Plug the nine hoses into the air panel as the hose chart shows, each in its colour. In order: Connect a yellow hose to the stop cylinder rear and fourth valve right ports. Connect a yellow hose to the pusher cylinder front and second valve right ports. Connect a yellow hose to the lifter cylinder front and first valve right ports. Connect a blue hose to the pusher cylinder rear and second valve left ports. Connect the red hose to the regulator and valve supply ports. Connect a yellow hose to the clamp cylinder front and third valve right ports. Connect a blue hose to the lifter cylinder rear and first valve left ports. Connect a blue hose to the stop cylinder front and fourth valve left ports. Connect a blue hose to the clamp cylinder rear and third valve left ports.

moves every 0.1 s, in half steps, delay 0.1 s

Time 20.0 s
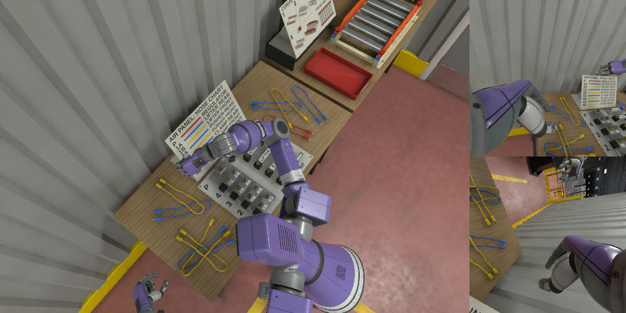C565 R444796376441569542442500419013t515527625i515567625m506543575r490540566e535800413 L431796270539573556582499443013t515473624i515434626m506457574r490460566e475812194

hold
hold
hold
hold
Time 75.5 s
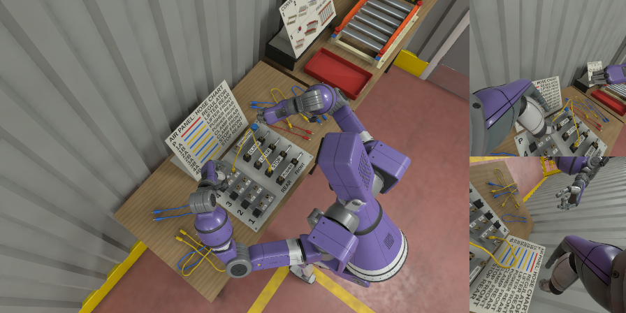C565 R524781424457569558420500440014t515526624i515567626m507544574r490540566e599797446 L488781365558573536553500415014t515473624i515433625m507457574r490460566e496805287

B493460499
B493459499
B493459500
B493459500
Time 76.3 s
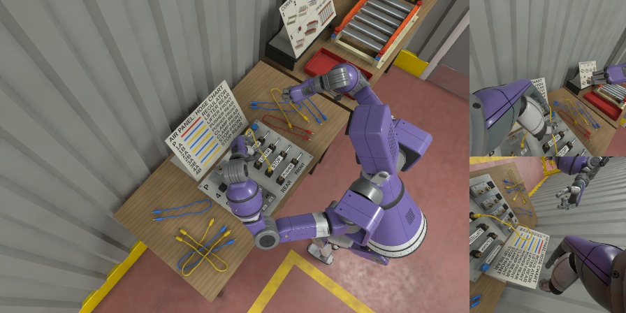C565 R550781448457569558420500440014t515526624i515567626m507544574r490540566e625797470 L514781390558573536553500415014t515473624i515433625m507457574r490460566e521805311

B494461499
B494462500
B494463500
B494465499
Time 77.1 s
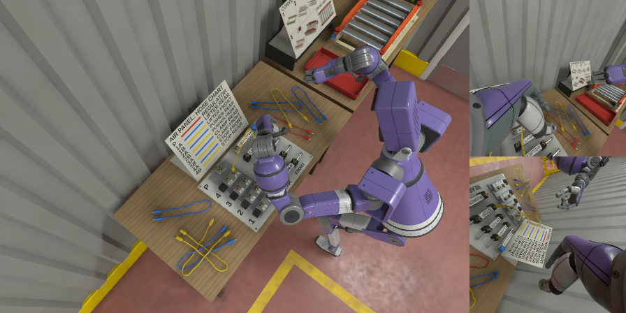C565 R574781469457569558420500441014t515526624i515567626m507544574r490540566e649797491 L537781411558573536552500415014t515473624i515433625m507457574r490460566e544805333

B496474500
B496476499
B497478499
B497480500
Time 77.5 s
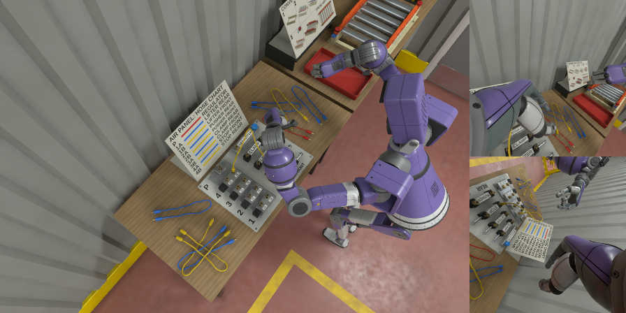C565 R582781476457569558419500441014t515526624i515567626m507544574r490540566e658797499 L545781418558573536552500415014t515473624i515433625m507457574r490460566e553805340

B497483500
B497486500
B498489499
B499492500
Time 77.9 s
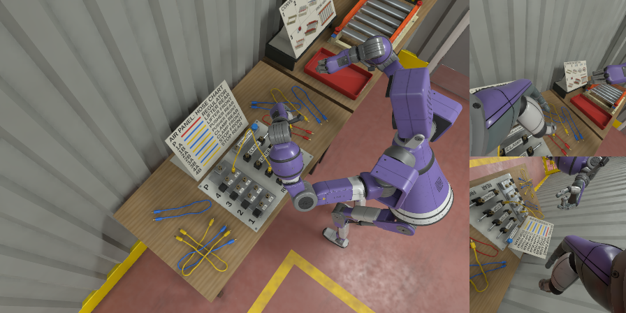C565 R587781481457569558419500441014t515526624i515567626m507544574r490540566e663797504 L551781423558573536552500415014t515473624i515433625m507457574r490460566e558805345

B500495500
B500497500
hold
hold
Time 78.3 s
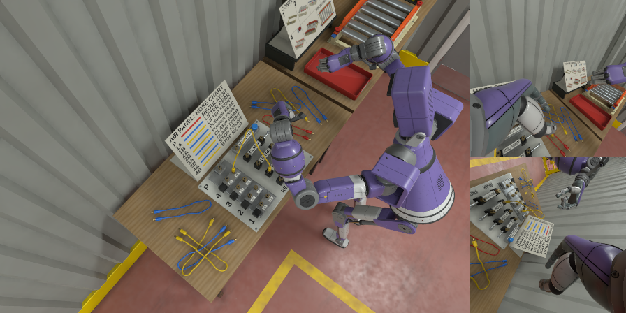C565 R588781483457569558419500441014t515526624i515567626m507544574r490540566e665797505 L552781425558573536552500415014t515473624i515433625m507457574r490460566e560805347

hold
hold
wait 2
Re524480510
Re542458514
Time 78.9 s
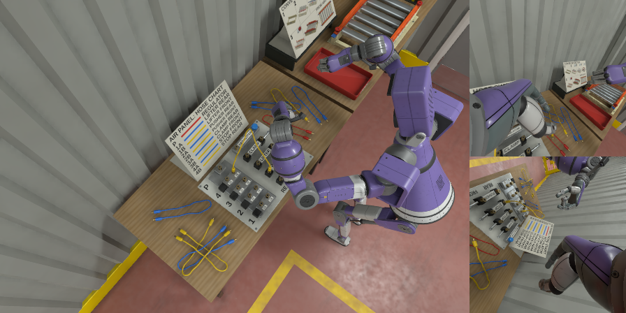C565 R588781482457569558419500441014t515526624i515567626m507544574r490540566e665797505 L552781424558573536552500415014t515473624i515433625m507457574r490460566e560805347

Re551448514
Re547448508 Le500498500
Re547450505
Re545446500
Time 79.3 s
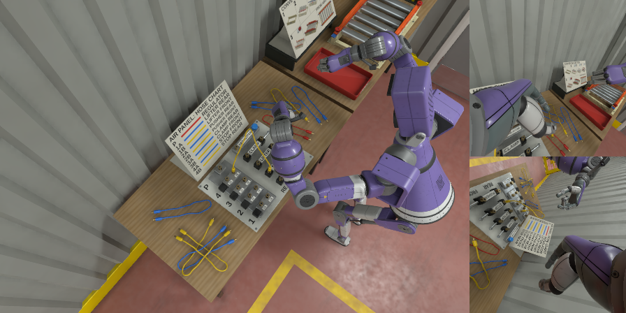C565 R588781482458569558419500441014t515526624i515567626m507544574r490540566e674787508 L552781424558573536552500415014t515473624i515433625m507457574r490460566e560805348

Re539452497
Re527464495
hold
hold
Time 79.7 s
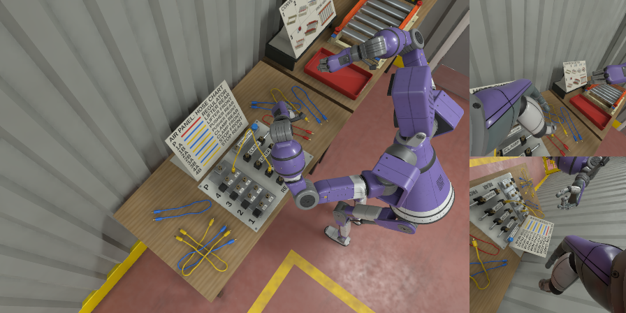C565 R588781482458569558419500441014t515526624i515567626m507544574r490540566e682777507 L552781424558573536552500415014t515473624i515433625m507457574r490460566e560805347

hold
Le499504506
Le497516528
Le497524543
Le498526555
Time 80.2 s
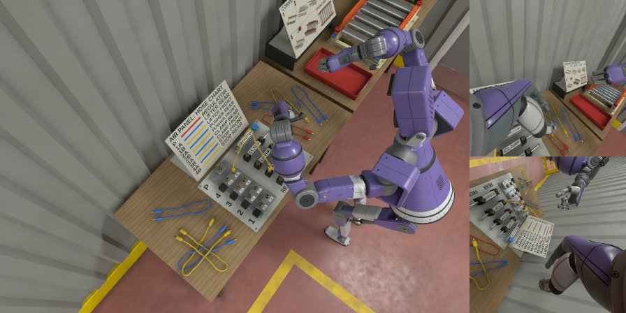C565 R588781482457569558419500441014t515526624i515567626m507544574r490540566e682777507 L552781424558573536552500415014t515473624i515433625m507457574r490460566e560807349

Le499524555
Le502520555
hold
hold
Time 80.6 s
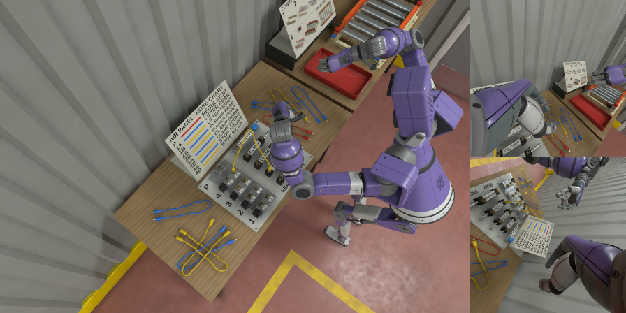C565 R588781482457569558419500441014t515526624i515567626m507544574r490540566e682777507 L552781424558573536552500415014t515473624i515433625m507457574r490460566e560812361

hold
hold
hold
R500514500 L500502500
R500532500 L500506500
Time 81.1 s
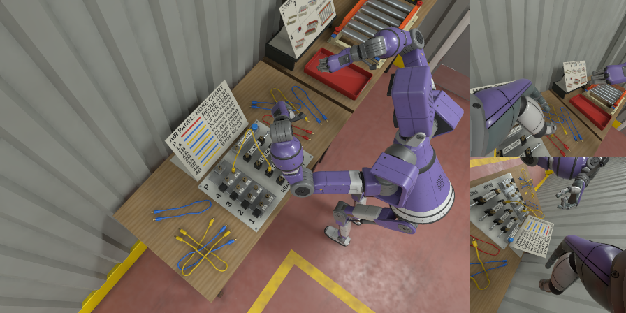C565 R588781482457569558419500441014t515526624i515567626m507544574r490540566e682777507 L552781424558573536552500415014t515473624i515433625m507457574r490460566e560812362

R500556500 L500512500e501506480
R500576500 L500514500e501506476
R499596497 L503518499e501508476
R499604497 L503520499e503512477
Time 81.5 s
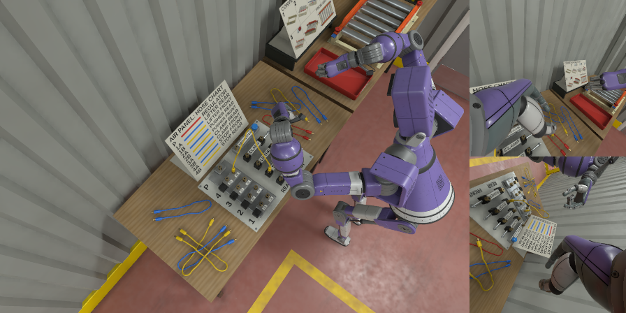C565 R588791482457569558419500441014t515526624i515567626m507544574r490540566e684782509 L552783424558573536552500415014t515473624i515433625m507457574r490460566e560813359

R501604498 L502522501e503512479
R501608498 L500522500e503510479
R501610498 L500522500e503510479
R500610500500498500500 L501520498e503508477
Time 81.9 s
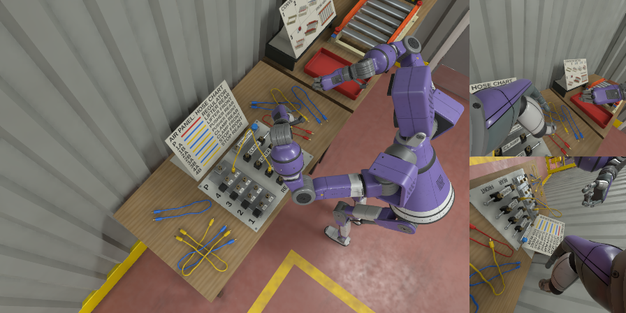C565 R588813482457569558419500441014t515526624i515567626m507544574r490540566e686793511 L552787424558573536552500415014t515473624i515433625m507457574r490460566e561816354

R499608497 L501520498e503506475
R499604497 L501520498e503508479
R501604498 L501520498e504512487
R500606500 L502520501e504512491
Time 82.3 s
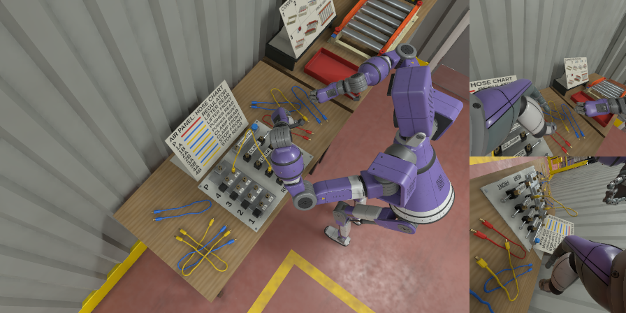C565 R588836482457569558420500440014t515526624i515567626m507544574r490540566e688805512 L552792424558573536552500415014t515473624i515433625m507457574r490460566e562817350

R500608500 L502514501
R501608498 L500512500
R501600498
R501586498 L500504500
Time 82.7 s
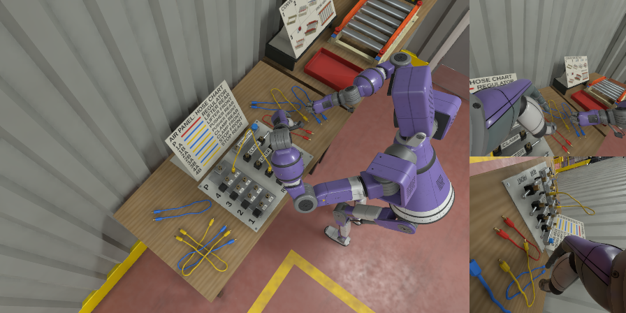C565 R588859482457569558420500440014t515526624i515567626m507544574r490540566e689818510 L553795424558573536552500415014t515473624i515433625m507457574r490460566e562819348

R500564500
R500544500
R500520500
R500506500
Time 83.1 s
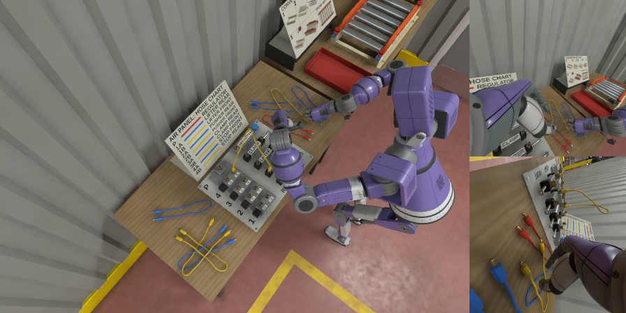C565 R588873481457569558420500440014t515526624i515567626m507544574r490540566e690826508 L553796424558573536552500415014t515473624i515433625m507457574r490460566e562820348

hold
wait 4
R500508500501498498500e498494504
R500518500501494498500
R500526500501490498500
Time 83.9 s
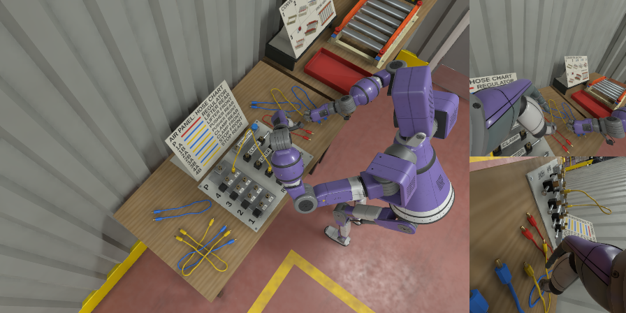C565 R588875481457569558420501439014t515526624i515567626m507544574r490540566e689826508 L553796424558573536552500415014t515473624i515433625m507457574r490460566e562820348

R502536501501490498500
R502534501501492498500
R500528500
R501524498
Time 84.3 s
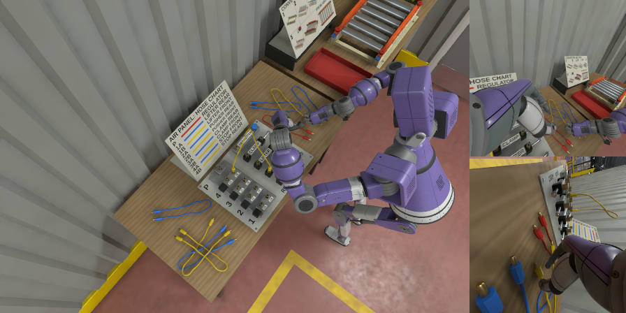C565 R588882482454569555424502435014t515526624i515567626m507544574r490540566e690828507 L553796424558573536552500415014t515473624i515433625m507457574r490460566e562820348

R501522498
R500516500
R500510500
hold
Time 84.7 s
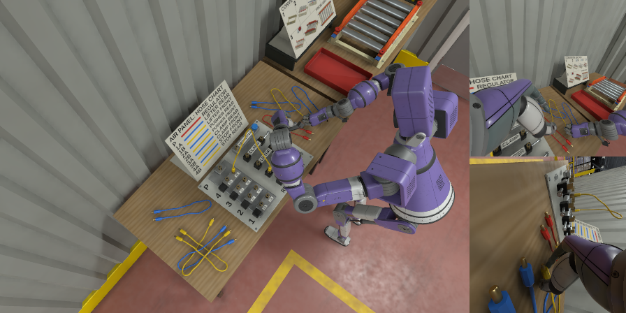C565 R588885481454569555425502434014t515526624i515566625m507544574r490540566e690830506 L553795424558573536552500415014t515473624i515433625m507457574r490460566e562820348

hold
Ri500501500
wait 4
R498502504t501504500i501496500
R498500504
R498500504t500504500i500495500
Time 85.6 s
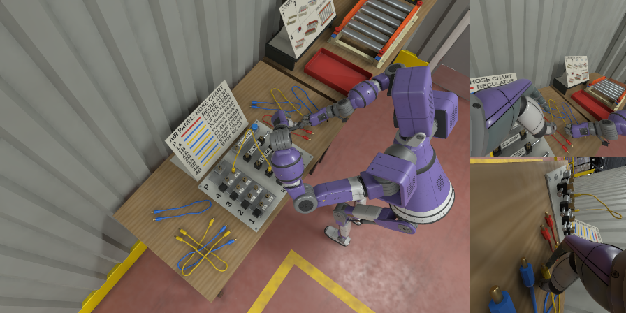C565 R588885481454569555425502434012t515528624i515566625m507544574r490540566e690830506 L553796424558573536552500415014t515473624i515433625m507457574r490460566e562820348

Rt500504500i500495500
Ri501495500
Rt500503500i501494500
Rt500504500i501493500
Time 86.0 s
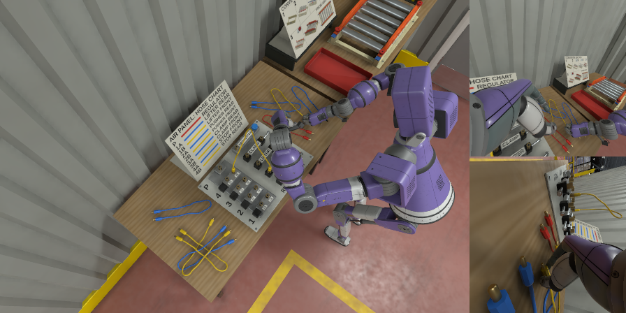C565 R588885482454569555425502434005t515532624i515562626m507544574r490540566e690830507 L553796424558573536552500415014t515473624i515433625m507457574r490460566e562820348

Rt500499500i501496499
Rt501512496i502486495m500500499r500500498
Rt503525490i505474488m500500497r500500497
Rt504535483i507468482
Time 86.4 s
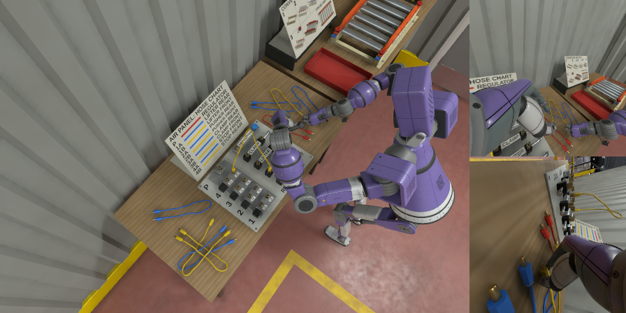C565 R588885482454569555425502434003t515533624i516558626m507544574r490540565e690830507 L553796424558573536552500415014t515473624i515433625m507457574r490460566e562820348

Rt504533484m500500497r500500497
R500500500t504533485i507468483m500500497r500500497
R500494500m500500497
R500488500497500501500t503530486i506471485m500500497r500500497
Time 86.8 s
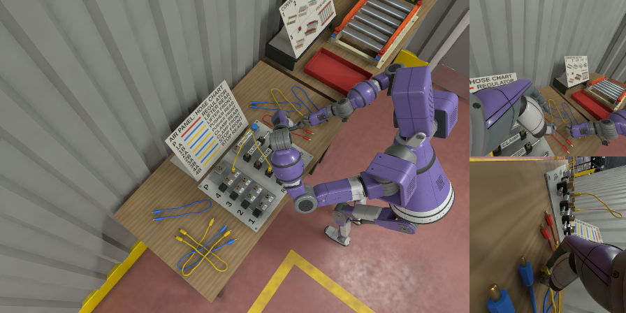C565 R588885482454570555424502435001t516534624i516557625m507544570r490540562e690830507 L553796424558573536552500415014t515473624i515433625m507457574r490460566e562820348

R500476500t502523491i504478491m500500497
R498464499497500501500t501515495i502485495m500500497r500501497
R496450498495504497500m500500497r500501497
R495442497490508493500i503484494m500500497e485458513
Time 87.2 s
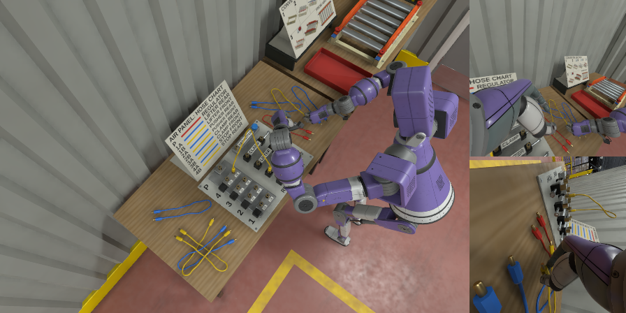C565 R588880482454570554424500435002t515534624i516558626m507544566r490541559e691828508 L553796424558573536552500415014t515473624i515433625m507457574r490460566e562820348

R493436496485510490500m500500497r500501498e477450511
R490434493482512487500
R487428494478516482500
R486430493476518481500i502485494m500501499r500501499
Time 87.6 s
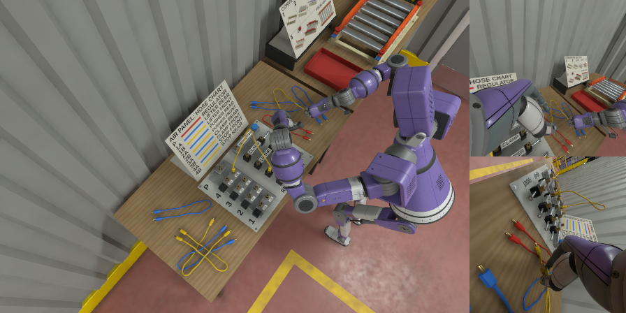C565 R587866480464580549419500441002t515533624i517558626m507544563r490542556e687818510 L553795424558573536552500415014t515473624i515433625m507457574r490460566e562820348

R486428493473520482500t502520493i502482492 L500502500
R488426492470520483500t502516494i502485494 L499504502500498500500
R487420494470518483500 L501508503500494500500
R486420493470518485500 L500512504500490500500
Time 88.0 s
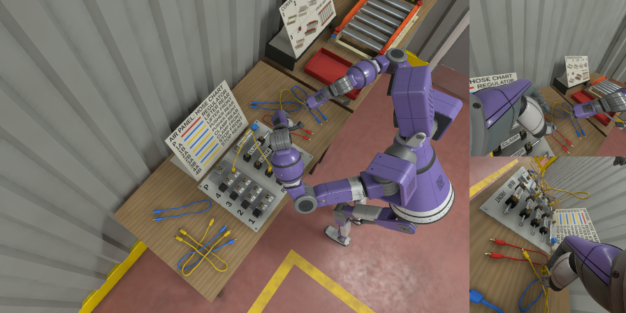C565 R585851478481592535412500453003t516533624i516558625m507545562r490543555e680809510 L552796424558573536553500415014t515473624i515433625m507457574r490460566e562820348

R486416493470516485500t501516495e476454495 L499518506500486500500
R487412494469516487500e479450494 L501524507500482500500
R488406496469516487500e475460492 L501528507500480500500
R489408495466516488500e476464490 L500530509500480500500
